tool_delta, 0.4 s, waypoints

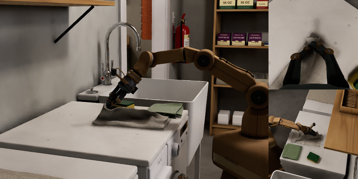R -93 341 1365, -65 73 -20, -38 -9 92, 0, tips 0 -5 123, 10 -1 122, -10 9 124. Camera 415, 0 20 98, 100 1 0

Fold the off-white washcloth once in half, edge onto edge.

R475547516504520533501t500511494i500495498m500490496
